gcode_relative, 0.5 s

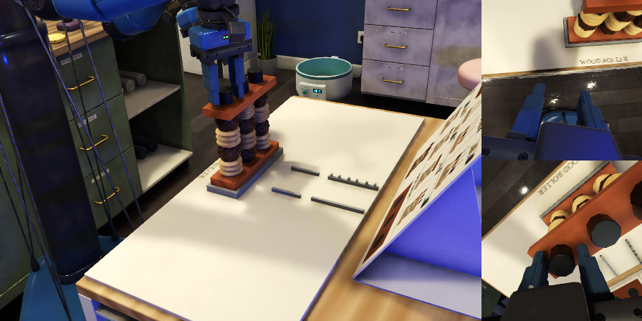R 624 76 204, 0 0 -100, 23 97 0, 38. L 446 218 183, 42 0 -91, 0 -100 0, 41. Base. Camera 1271 -483 559, -64 58 -50, 70 71 -7

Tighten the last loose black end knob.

T1 G91 G1 X0.5 Y-0.1 Z-0.6 A0.0 B0.1 C-10.6 S26.2
